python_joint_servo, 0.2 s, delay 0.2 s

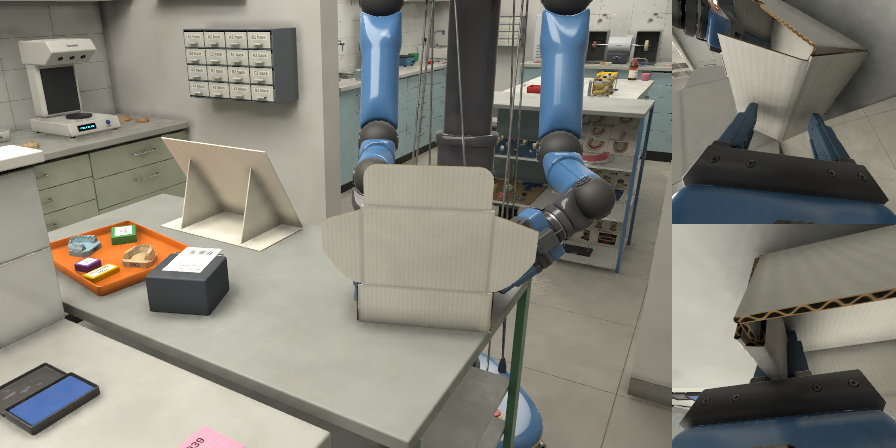R joints -10 20 77 -3 -73 6, 638 -124 23, 41 2 -91, -8 100 -1, 13. L joints 7 12 83 56 -71 3, 609 102 89, 46 -73 -50, -4 54 -84, 71. Torso joints 792. Base. Camera 1576 103 526, -90 -27 -35, -28 96 -2
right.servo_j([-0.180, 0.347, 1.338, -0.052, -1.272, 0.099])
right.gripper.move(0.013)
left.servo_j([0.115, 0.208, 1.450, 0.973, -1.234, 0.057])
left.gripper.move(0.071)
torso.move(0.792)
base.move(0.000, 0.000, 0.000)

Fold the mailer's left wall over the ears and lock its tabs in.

right.servo_j([-0.189, 0.349, 1.308, -0.076, -1.245, 0.106])
right.gripper.move(0.000)
left.servo_j([-0.101, 0.252, 1.561, 0.337, -1.313, 0.269])
left.gripper.move(0.072)
base.move(0.000, 0.000, -0.001)
